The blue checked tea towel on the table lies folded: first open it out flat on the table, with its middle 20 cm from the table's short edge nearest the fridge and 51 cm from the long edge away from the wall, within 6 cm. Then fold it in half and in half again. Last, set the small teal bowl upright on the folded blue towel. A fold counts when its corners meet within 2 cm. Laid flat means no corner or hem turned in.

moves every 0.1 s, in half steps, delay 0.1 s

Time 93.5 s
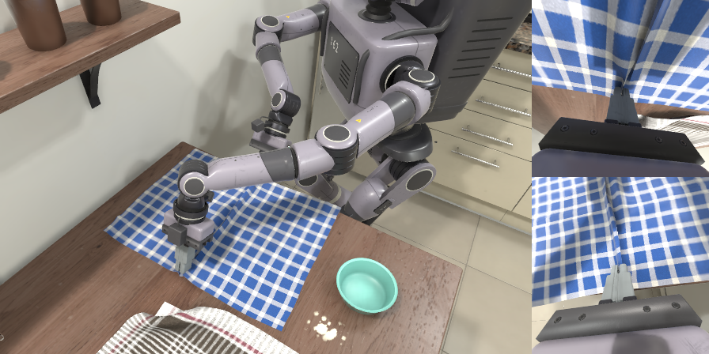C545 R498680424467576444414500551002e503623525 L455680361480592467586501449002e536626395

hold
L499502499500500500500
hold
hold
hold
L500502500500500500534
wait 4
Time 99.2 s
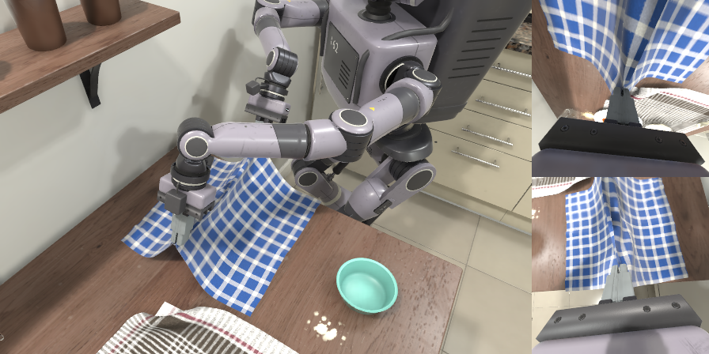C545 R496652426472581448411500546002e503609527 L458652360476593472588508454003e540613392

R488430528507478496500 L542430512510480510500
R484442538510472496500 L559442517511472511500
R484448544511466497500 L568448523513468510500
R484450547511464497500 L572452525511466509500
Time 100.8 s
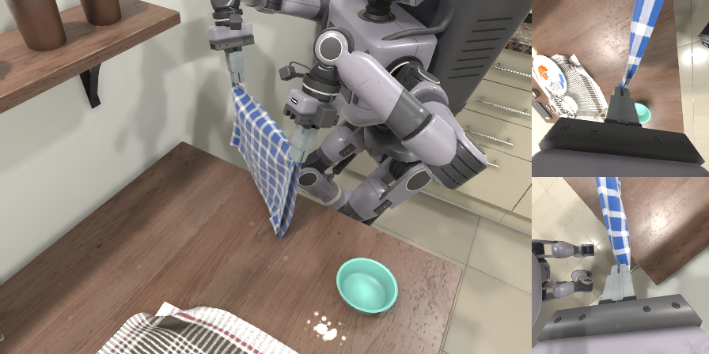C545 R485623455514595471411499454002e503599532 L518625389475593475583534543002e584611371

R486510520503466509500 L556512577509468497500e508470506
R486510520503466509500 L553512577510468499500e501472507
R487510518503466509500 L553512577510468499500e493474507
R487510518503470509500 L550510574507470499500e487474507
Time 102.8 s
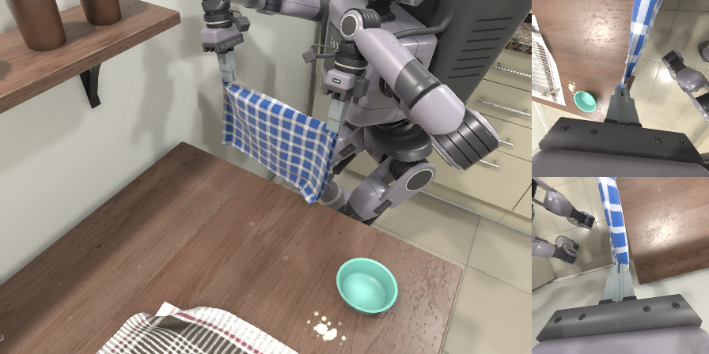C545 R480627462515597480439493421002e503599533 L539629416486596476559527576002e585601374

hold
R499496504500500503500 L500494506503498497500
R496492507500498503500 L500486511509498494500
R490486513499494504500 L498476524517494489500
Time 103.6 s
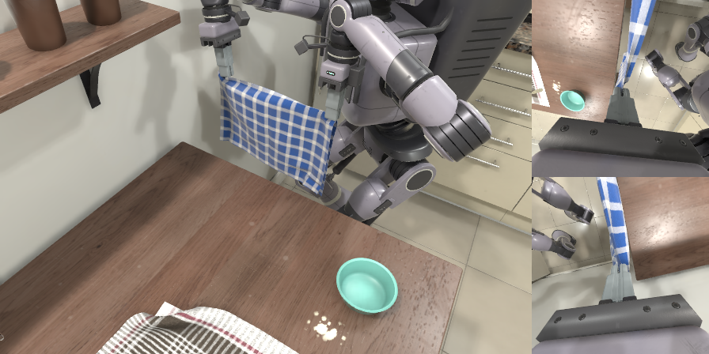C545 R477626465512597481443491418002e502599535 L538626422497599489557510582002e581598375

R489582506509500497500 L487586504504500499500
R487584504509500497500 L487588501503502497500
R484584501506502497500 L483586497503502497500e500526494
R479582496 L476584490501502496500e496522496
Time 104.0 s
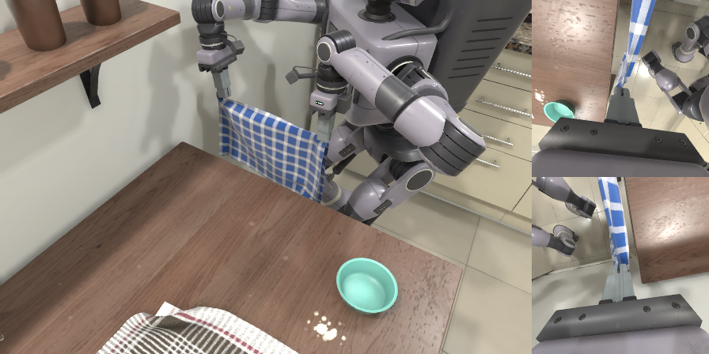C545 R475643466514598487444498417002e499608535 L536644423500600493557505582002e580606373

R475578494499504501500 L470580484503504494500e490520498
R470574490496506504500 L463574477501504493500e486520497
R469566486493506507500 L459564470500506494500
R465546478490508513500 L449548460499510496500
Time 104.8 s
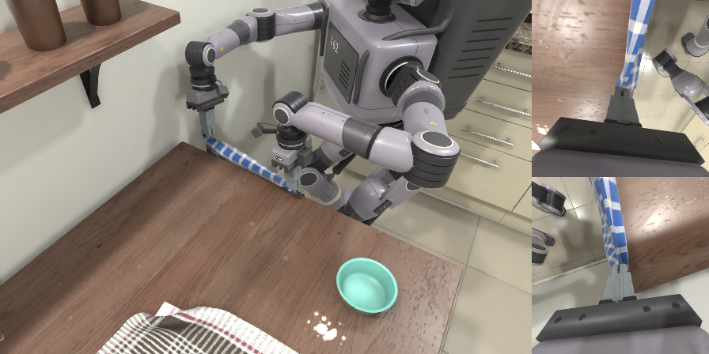C545 R462668459502597476436483425002e498621534 L517669410508600494566500575002e572613373

R458518469483514520500 L434520441496514499500
R459516470481512518500 L437518444496514499500e457494517
R459514473483512517500 L437516447496514499500e460496517
R465510476483510517500 L441510454496512501500
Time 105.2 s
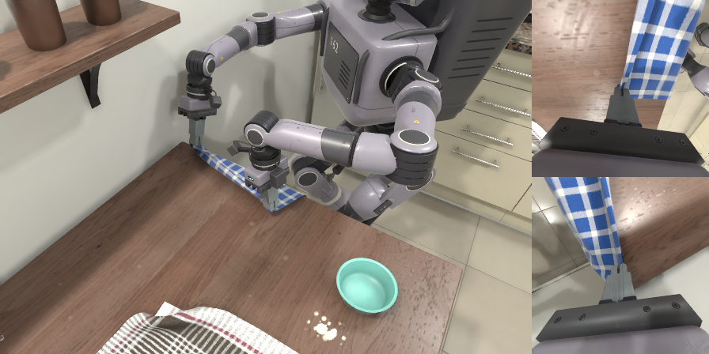C545 R453672452487592464432465435002e498624534 L503674398509599491573499568002e564613376

R472508477483506517500 L448506461496510504500
R472504480483506517500 L448502464494510506500
R473504481483506517500 L451502464494510503500
R473506481483506517500 L452504466496510504500
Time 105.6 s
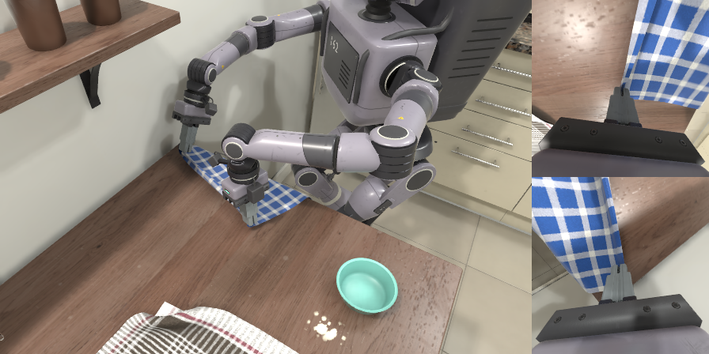C545 R446674447473585454434449445002e498627535 L491676389507599487578503562002e557614380

R473506481483506517500 L452504466494510506500
R475502480483506517500 L452504466494510506500
R473504481483506517500 L451504464496510504500
R473504481481506515500 L452504466496510504500
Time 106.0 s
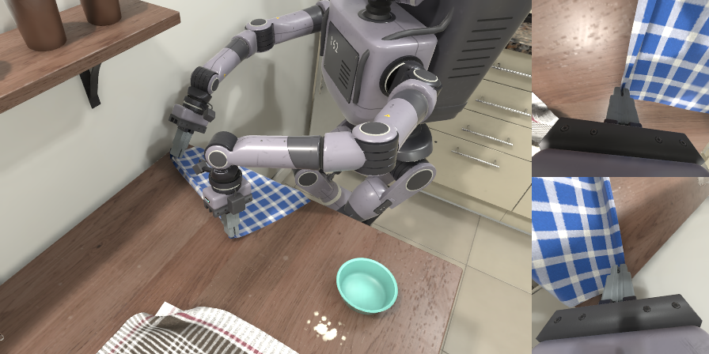C545 R440675443461574445439435455002e497630536 L480677381503599483583508556002e550615384

R473504479480506517500 L452506466496512504500
R473504481483506517500 L451504467494512506500
R475502483484504515500 L456504470496508504500
R483500489489504511500 L468502478497506503500
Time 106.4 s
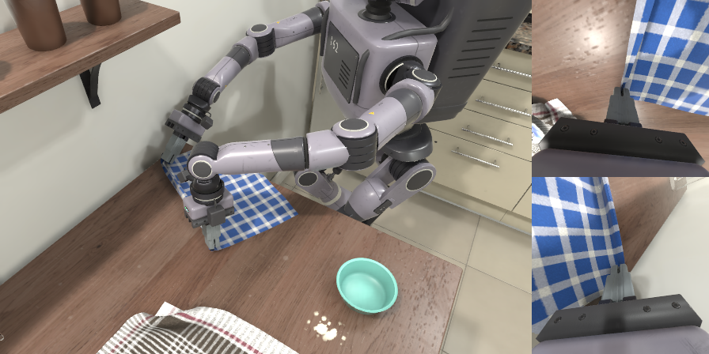C545 R435676438451561438445423468002e498634535 L469678374498598480587511549002e542617389

R490502493493502507500 L482502487497504503500
hold
hold
hold
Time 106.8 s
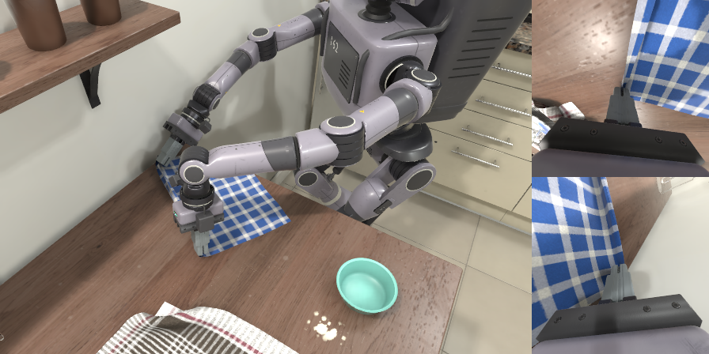C545 R432676437447554435449418473002e499636533 L465679371496598478588514546002e538619393

hold
hold
hold
hold
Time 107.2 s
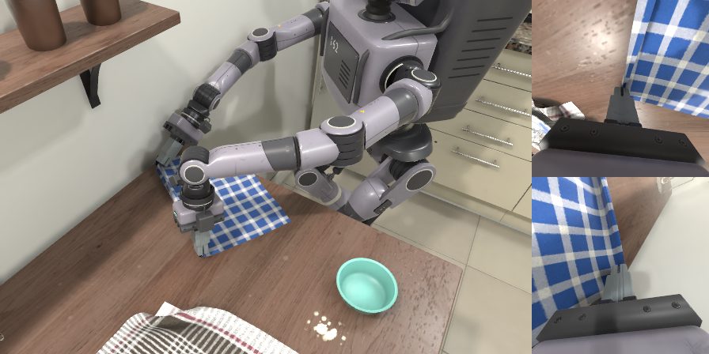C545 R432676437447554435449418473002e499636533 L465679371496598478588514546002e538619393

hold
hold
R499500501500502500516 L499500499499500499518
hold
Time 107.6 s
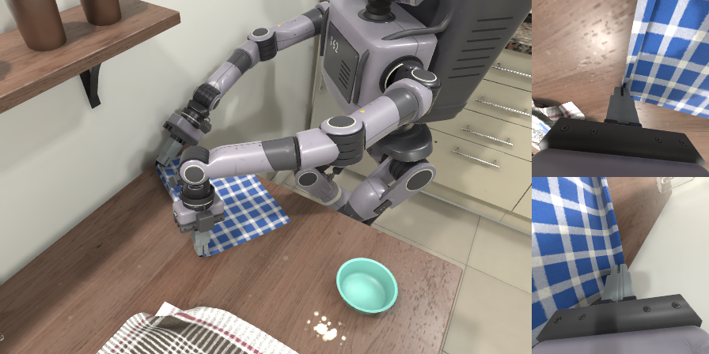C545 R432676437447554435449418473002e499636533 L465678371496598478588514546002e538619393

L500502500
hold
hold
hold
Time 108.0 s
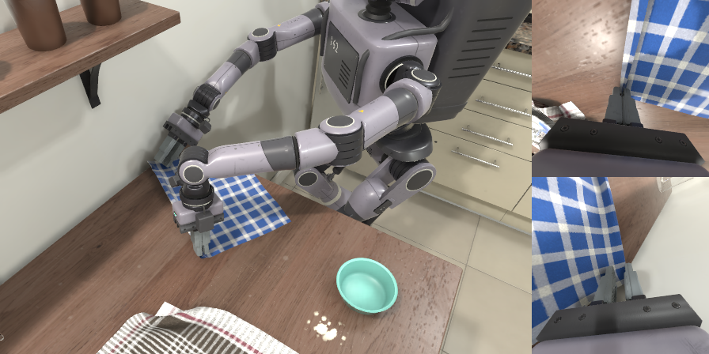C545 R432676437446554435449418474018e499635533 L465679371496597478588514546019e538619394

hold
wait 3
R501498499
R501492499 L494498497500500503500
R501480499 L487494493499500507500
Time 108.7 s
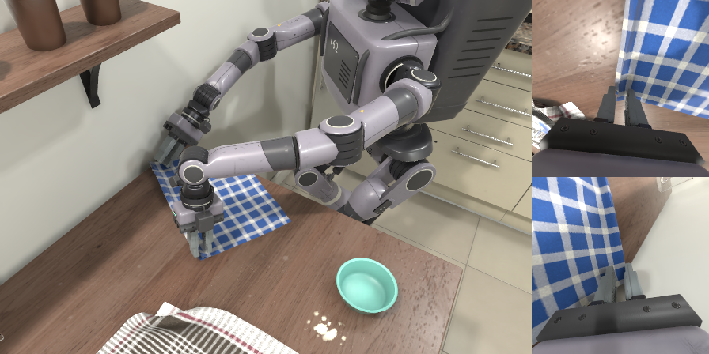C545 R432676437446554435449418474018e499635533 L464679371496597478588514546020e538619394

R503462497 L477484488496500510500
R507448496497502497500 L473468487494502511500
R517454497490510490500 L480452494496504507500
R527470496483520480500 L489448503497510500500
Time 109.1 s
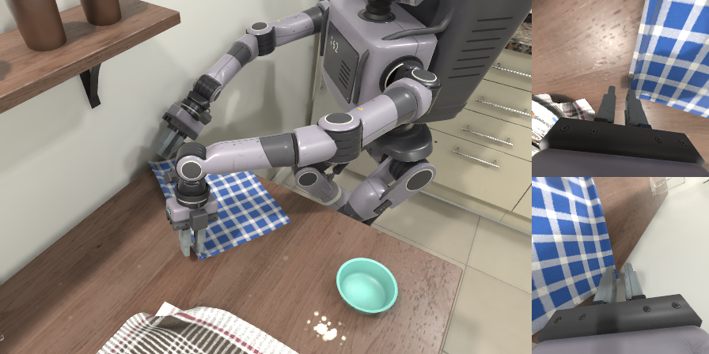C545 R433667436446554435447418476018e498632535 L460674368489596475587522544020e537618395

R534486495475528471500 L490462521497528491500
R538492493469534466500 L487480532497544486500
R540498495466536463500 L486492539497550483500
R543498492466536463500 L487494541497552483500
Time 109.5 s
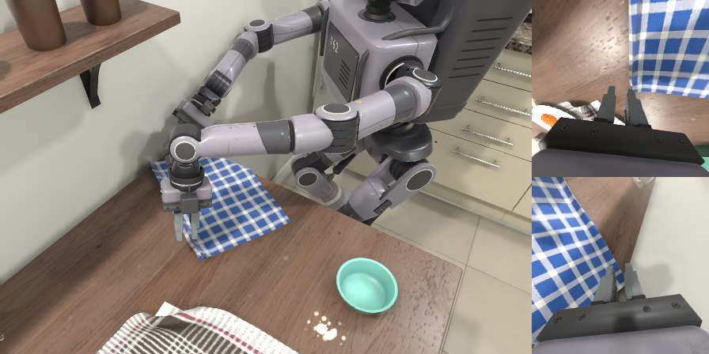C545 R441664435444554437428431504018e497631538 L457667373490596475596516522020e535614397

R541498493468534464500 L487496541497554483500
R541496493468534464500 L484496541499556484500
R541498496469536463500 L484498544499556484500
R542498495469536463500 L484502544499556487500
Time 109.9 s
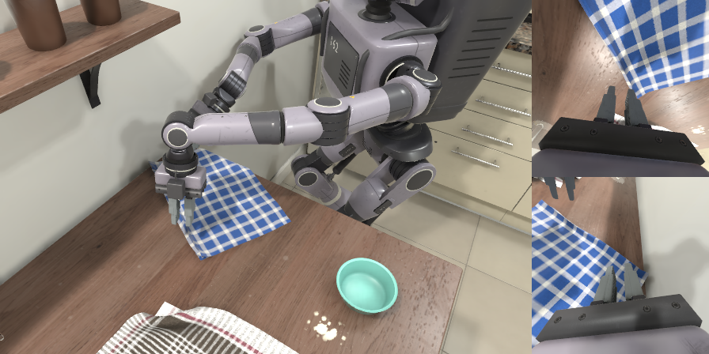C545 R450663434443554439418457539018e497636539 L454666382491597477598504481020e531614402

R541498493468534464500 L481506547499554493500
R544500490469532466500e509518492 L478510549500556497500
R554504489475528471500e504500490 L478512552501558499500
R568510486482524479500e503488486 L480512554503558500500
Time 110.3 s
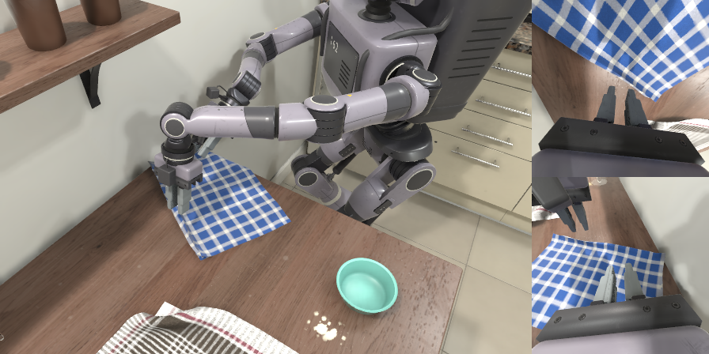C545 R460663432442556441424490564018e499641537 L450667393487597480582499442020e529614405

R582518484492516489500e504478479 L481512552503556500500
R594524481500508494500e509474472 L483512548501550499500
R596526481503506497500e514478466 L487508535501536499500
R589524482503506497500 L491504520500520500500
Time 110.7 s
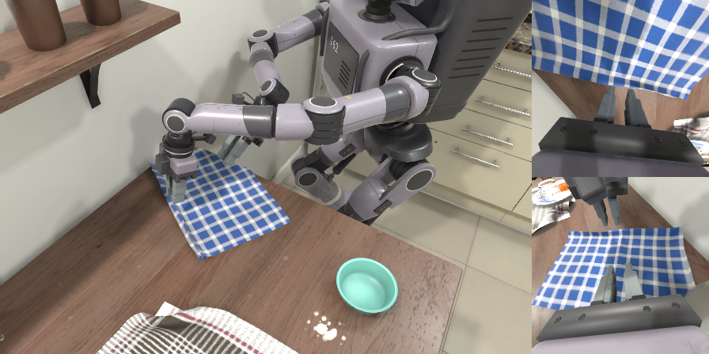C545 R478667429441558444431500572018e500637533 L446669404481597487553499415020e529615405

R565516486 L497500506500508500500
R535510493e509496486
R513504499e501492496
Re500494497
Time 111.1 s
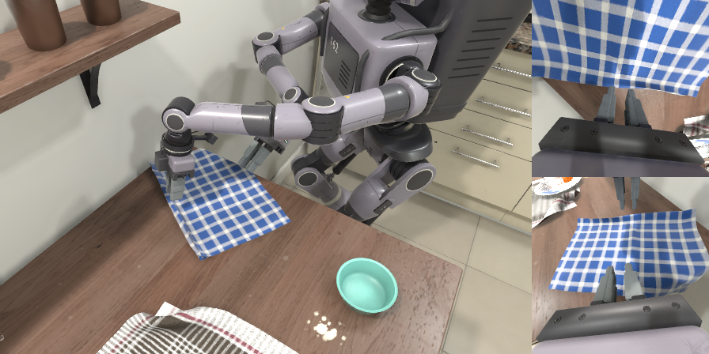C545 R490670427440559446432499574018e503636527 L446669405480597489548499412020e528616406

hold
hold
R499500499501500499528 L500500500500500500526
hold
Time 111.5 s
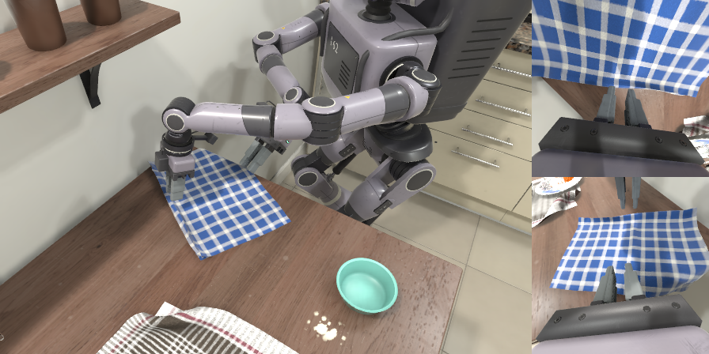C545 R491670427440559446432499574018e503635527 L446669405480597489548500412020e528616406

R500500500
hold
hold
hold
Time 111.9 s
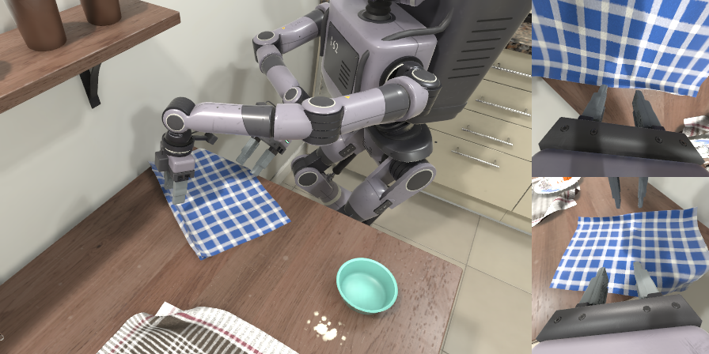C545 R490670426441560446432499574046e503635526 L446670405480597489548500412046e528616406

hold
L500504500499500504500
L500508500494500508500
L500514500491500517500e522492468
L499520504488500523500
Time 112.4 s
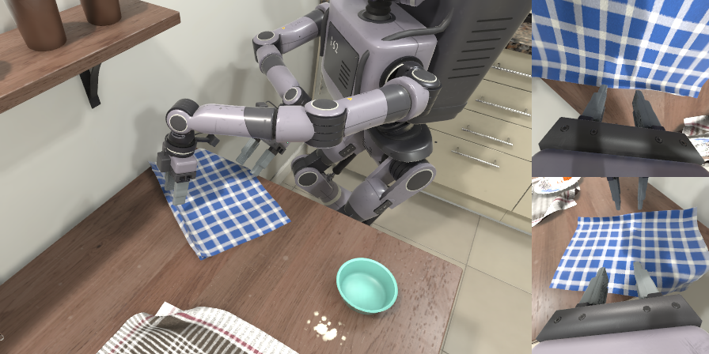C545 R490670426441560446432499574046e503635526 L446671405476596486548499412046e530616404

L499526501490500521500
L494526500494500514500
L490522496496500507500
L489516494
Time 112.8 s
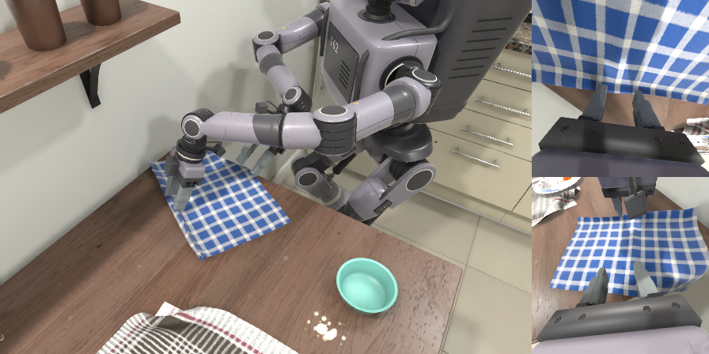C545 R490670426441560446432499574046e503635526 L445676406463591480548500412046e534616398

L487512493
L487510493
L486508494
L487506493
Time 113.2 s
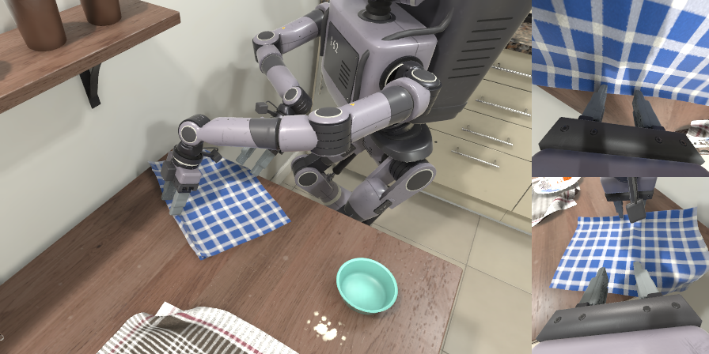C545 R490670426441560446432499574046e503635526 L442679404463591480548500412046e532618400

L492504494
L496502499
hold
hold
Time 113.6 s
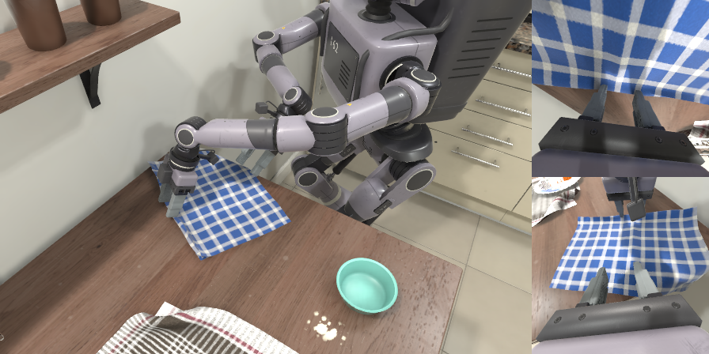C545 R490670426441560446432499574046e503635526 L441679403463591480548500412046e531619402

L500500500500500500490
L503496500500500500490
L506490503500500500490
L514484509503500494490
L522482517506500489490
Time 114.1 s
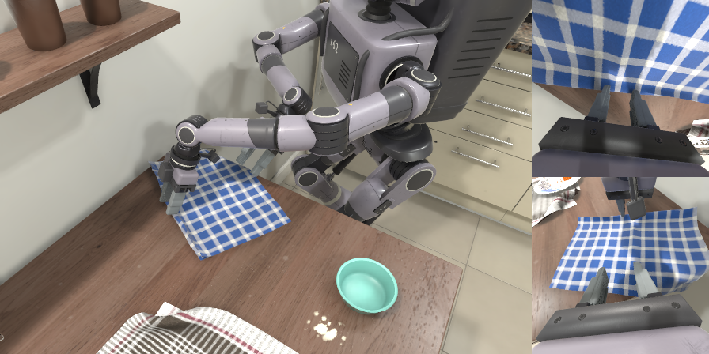C545 R490670426441560446432499574046e503635526 L442678404463591480548500412027e531618401

L532488527510498482497
L539496534514498475500
L535504533514500475500
L528510526511500480500
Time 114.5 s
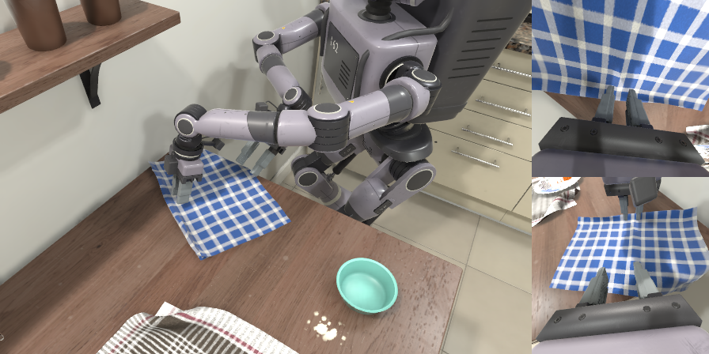C545 R490670426441560446432499574046e503635526 L449676410478597487549500413024e531617401

L517512514506500489500
L507510504
L501506501501500499500
hold
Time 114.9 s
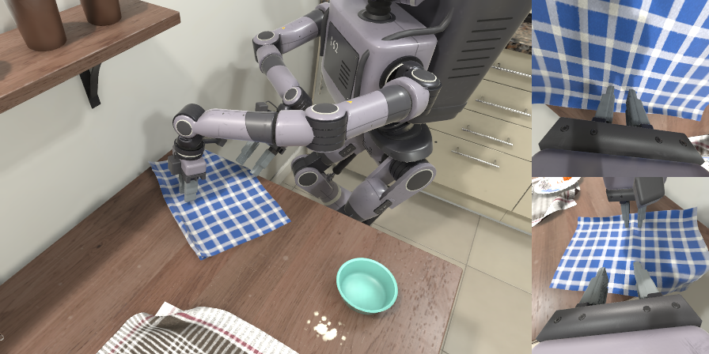C545 R490670426441560446432499574046e503635526 L452678412485598491549500413024e531617402

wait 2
L500502500
L500506500
L501510499
L501512499
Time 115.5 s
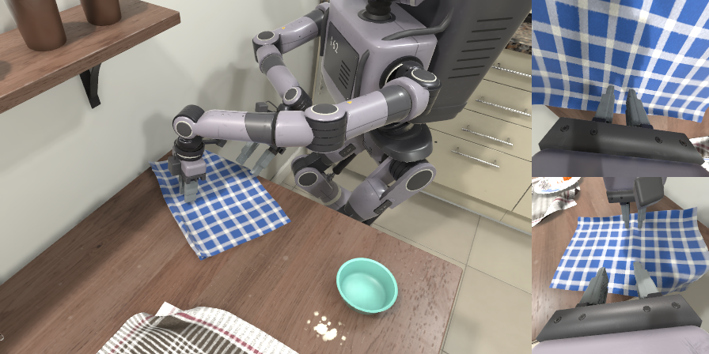C545 R490670426441560446432499574046e503635526 L452679412485598492549500413024e530618402

L500512500
L500510500
L500510500
L500512500
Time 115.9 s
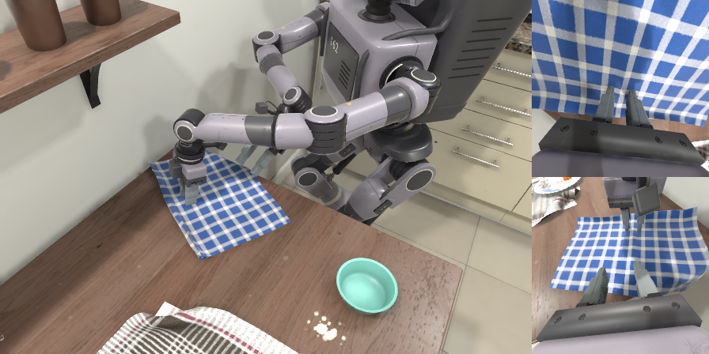C545 R490670426441560446432499574046e503635526 L452681412485598491549500413024e530619402

L500500500
hold
hold
hold
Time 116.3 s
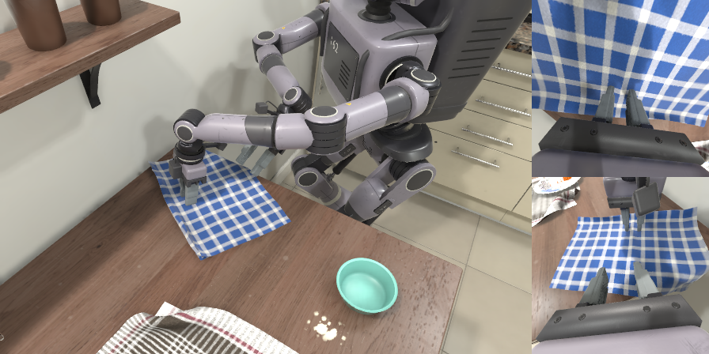C545 R490670426441560446432499574046e503635526 L452681412485598492549500413024e530619402

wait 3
L500502500
hold
L500504500
hold
hold
L500504500500502500494
hold
L500506500500500500500
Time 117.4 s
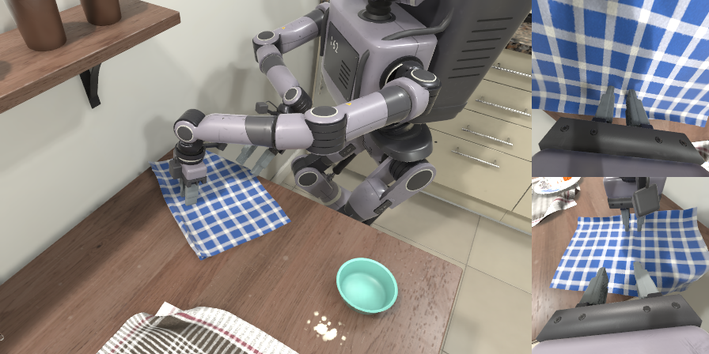C545 R490670426441560446432499574046e503635526 L452681412485598492548500412024e530619402

hold
L500504500500500500494
hold
L501506499499500499496
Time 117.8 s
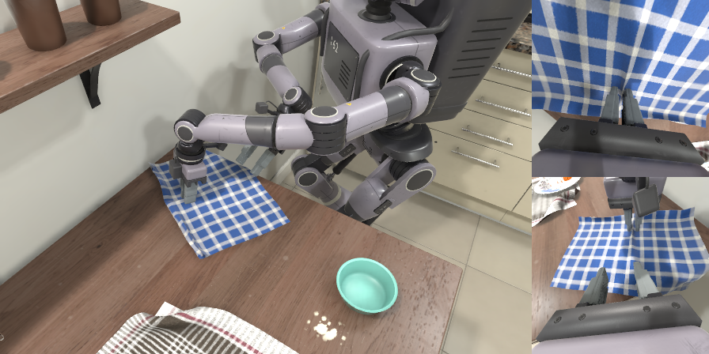C545 R490670426441560446432499574046e503635526 L452681412484598492548501412012e531619402

hold
L501504499500500500497
hold
hold
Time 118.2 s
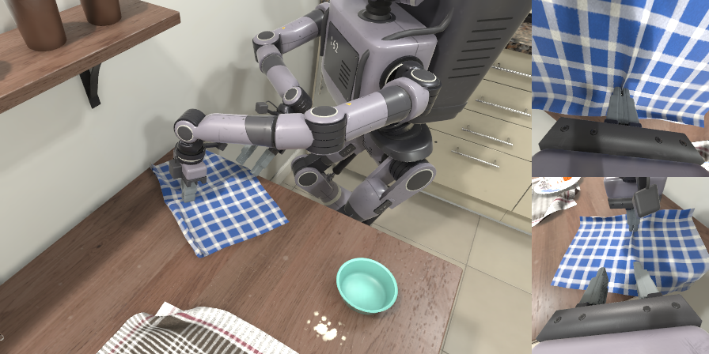C545 R490670426441560446432499574046e503635526 L452681412484598492548500412002e531619402

hold
L501506499
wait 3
L500500500
L499496499
L499484499
L499472499
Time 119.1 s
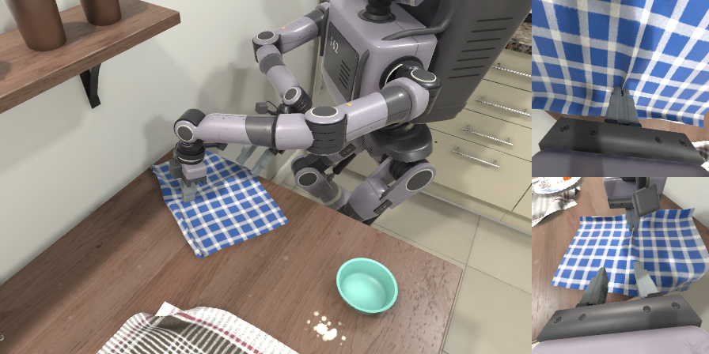C545 R490670426441560446432499574046e503635526 L452681412484598492548500412002e530619402

L494470497
L490476493
L486486491
L483492491
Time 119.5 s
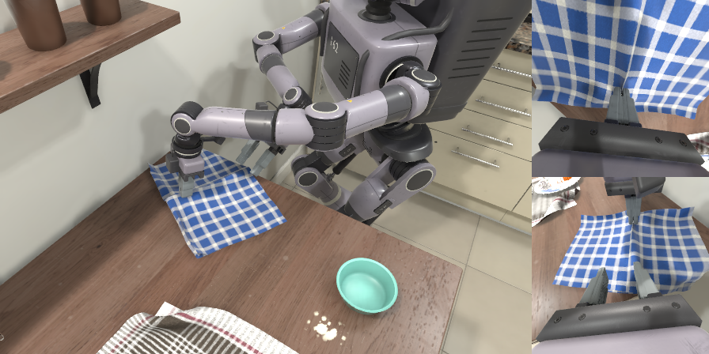C545 R490670426441560446432499574046e503635526 L451675412484598492548500412002e530617403

L487496493
L493498496
hold
hold
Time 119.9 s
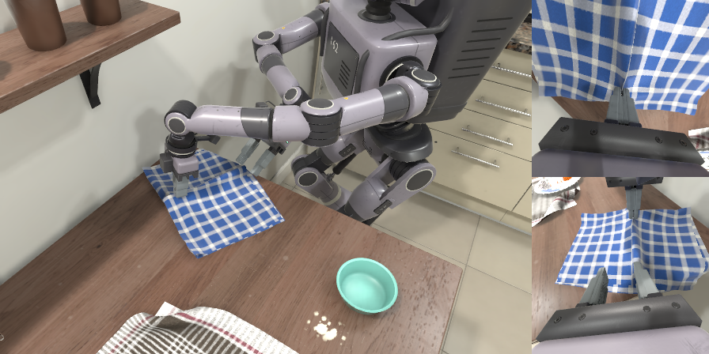C545 R490670426441560446432499574046e503635526 L448674410484598492548500412002e528617406

hold
hold
L501502501
L504506504
L508516506
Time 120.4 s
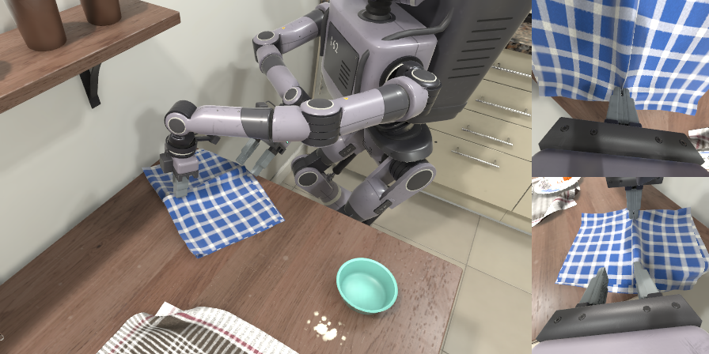C545 R490670426441560446432499574046e503635526 L448674410484598492548500412002e528617406

L511524506
L508526506
L506522506
L504516501
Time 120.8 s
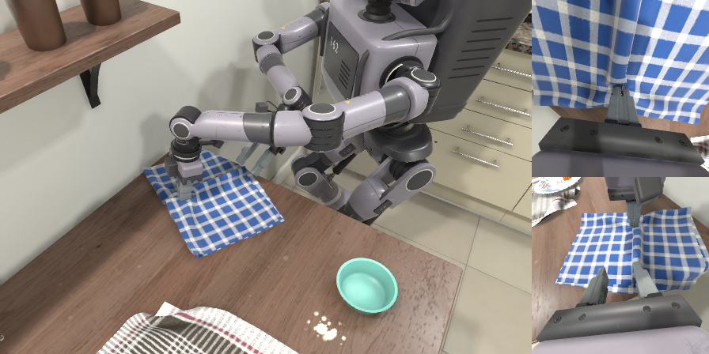C545 R490670426441560446432499574046e503635526 L450679412484598492548500412002e529619404

L503510500
L500506500
hold
hold
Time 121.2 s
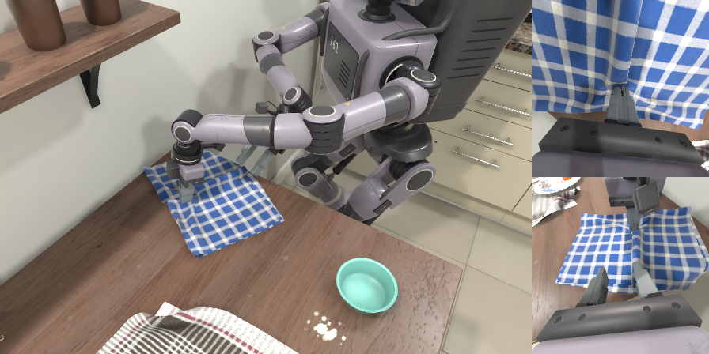C545 R490670426441560446432499574046e503635526 L450681412484598492548500412002e530620404

hold
L500500500500500500527
hold
hold
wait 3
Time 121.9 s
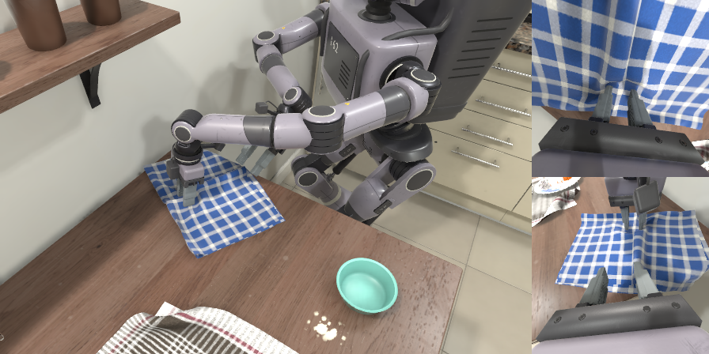C545 R490670426441560446432499574046e503635526 L450681412484598492548500412029e530620404

hold
L500502500
hold
L500504500
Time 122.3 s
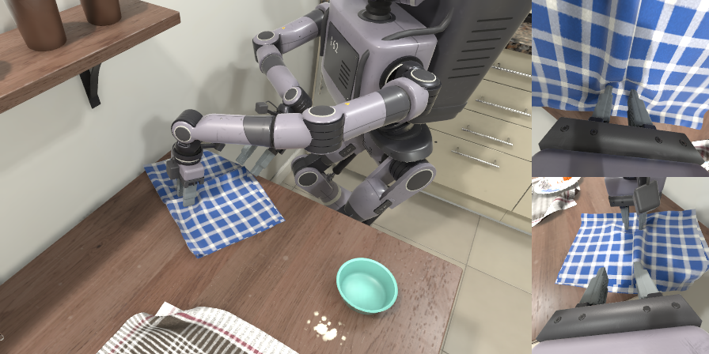C545 R490670426441560446432499574046e503635526 L450681412484598492548500412029e530620404

hold
hold
hold
R494502500
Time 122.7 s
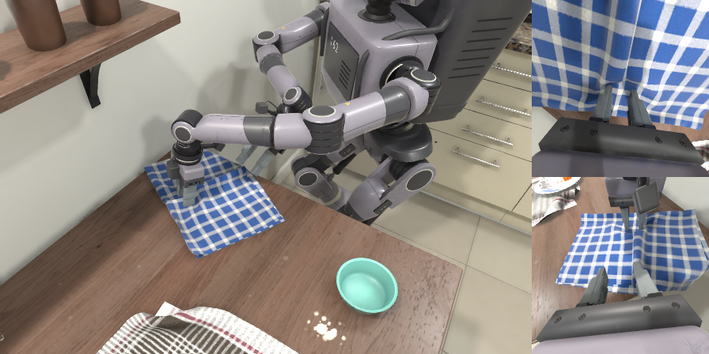C545 R490670426441560446432499574046e503635526 L450681412484598492548500412029e530620404

R486502503500502500500
R469506505500506500500
R458508505500508497500
R455512505500508497500
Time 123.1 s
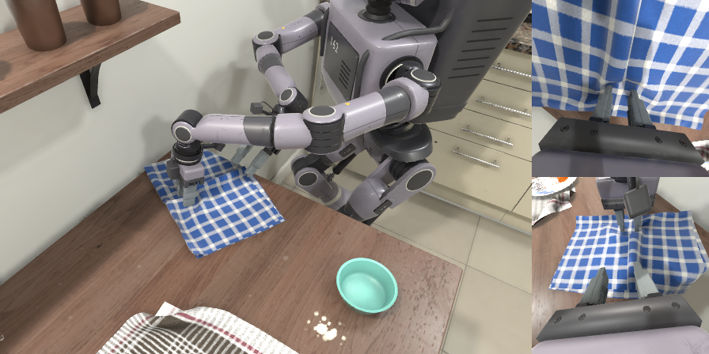C545 R486671427439560448434499576046e503635527 L450681412484598492548501412029e530620404

R458514505500506500500
R469522500500504500500
R480530497
R493524496
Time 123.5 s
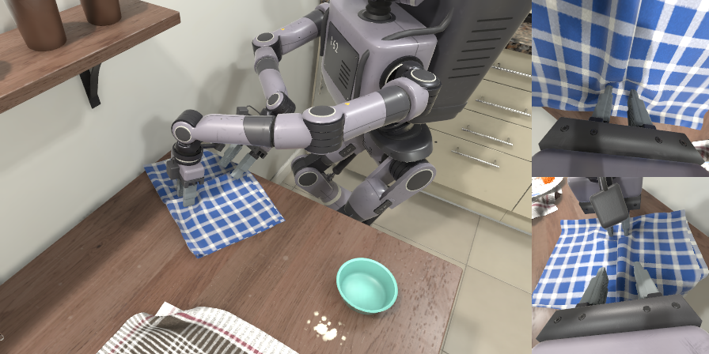C545 R478675428438560450438500578046e503637527 L450681412484598492548501412029e530620404

R496512499
R499506499
hold
hold
